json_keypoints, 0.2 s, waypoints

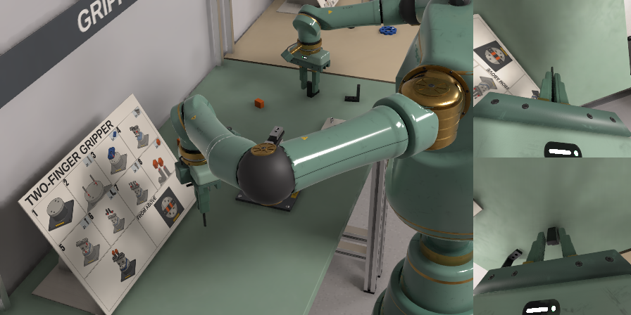R 480 -434 885, 0 -1 -100, 96 -28 0, 28. L 463 306 1015, 0 0 -100, -73 68 0, 4. Base. Camera -87 1283 1923, 35 -74 -58, -92 -39 -6
{"right": {"points": [480.7, -432.7, 1005.0, 457.1, -427.7, 885.0, 503.1, -441.1, 885.0]}, "left": {"points": [462.6, 305.9, 1134.9, 454.1, 314.5, 1014.9, 472.0, 297.8, 1015.0]}, "base": [0.0, 0.0, 0.000]}

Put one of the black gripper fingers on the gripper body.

{"right": {"points": [480.4, -432.7, 1005.2, 470.1, -431.7, 885.2, 489.6, -437.3, 885.2]}, "left": {"points": [462.6, 305.9, 1134.9, 455.7, 312.9, 1014.9, 470.3, 299.3, 1015.0]}, "base": [0.1, -0.2, 0.000]}
